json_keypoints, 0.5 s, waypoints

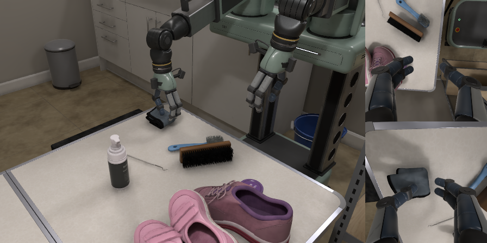R 568 -71 48, 0 11 -99, 0 99 11, 34, tips 0 -26 146, 12 25 147, -12 25 147. L 510 248 204, 5 -14 -99, -100 0 -5, 53, tips 0 36 146, 12 -34 147, -12 -34 147. Camera 1168 659 615, -57 -62 -54, -74 68 0
{"right": {"points": [568.4, -83.9, 167.1, 568.4, -98.3, 44.9, 568.5, -44.3, 50.6], "thumb": [0.0, -26.2, 145.7], "index": [11.5, 25.3, 146.7], "middle": [-11.5, 25.0, 146.8]}, "left": {"points": [503.4, 264.6, 322.9, 473.6, 247.9, 202.3, 546.1, 247.9, 206.2], "thumb": [0.0, 35.8, 145.7], "index": [11.5, -33.9, 146.7], "middle": [-11.5, -33.9, 146.9]}}

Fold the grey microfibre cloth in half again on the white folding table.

{"right": {"points": [567.7, -92.0, 195.5, 564.0, -110.5, 73.9, 573.1, -57.0, 77.6], "thumb": [0.0, -25.9, 145.4], "index": [11.5, 25.5, 146.7], "middle": [-11.5, 25.6, 146.6]}, "left": {"points": [503.2, 264.5, 323.0, 473.4, 247.9, 202.4, 545.9, 248.0, 206.3], "thumb": [0.0, 35.9, 145.6], "index": [11.5, -34.0, 146.5], "middle": [-11.5, -34.0, 146.9]}}
